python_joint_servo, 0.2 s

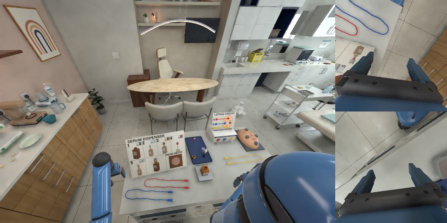R joints 72 0 108 0 -107 -38, 191 -549 102, 0 0 -100, 56 83 0, 94. L joints -3 8 106 0 -114 3, 470 197 145, 0 0 -100, 0 100 0, 94. Torso joints 843. Base. Camera 111 -27 900, 74 -24 -63, -31 -95 0
right.servo_j([1.248, -0.003, 1.880, -0.002, -1.874, -0.658])
right.gripper.move(0.094)
left.servo_j([-0.047, 0.135, 1.852, 0.000, -1.988, 0.047])
left.gripper.move(0.094)
torso.move(0.843)
base.move(0.000, 0.000, 0.000)

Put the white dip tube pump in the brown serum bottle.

right.servo_j([1.226, -0.004, 1.893, 0.013, -1.875, -0.640])
right.gripper.move(0.087)
